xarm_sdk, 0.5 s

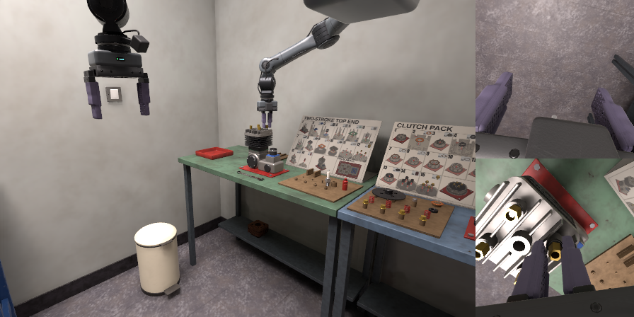R 553 -348 232, 0 0 -100, -59 -81 0, 19. L 325 458 361, 0 0 -100, 0 -100 0, 94. Base. Camera -265 686 403, 68 -68 -25, -71 -70 -1
right.set_servo_cartesian([553.2, -348.3, 231.7, 179.9, -0.1, -36.1])
right.set_gripper_position(174)
left.set_servo_cartesian([325.0, 457.8, 361.4, 180.0, 0.0, 0.0])
left.set_gripper_position(850)
base.move(0.0, 0.0, 0.0)

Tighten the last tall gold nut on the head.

right.set_servo_cartesian([553.3, -347.8, 232.4, 180.2, 0.0, 30.1])
left.set_servo_cartesian([325.0, 457.8, 361.2, 180.0, 0.0, 0.0])
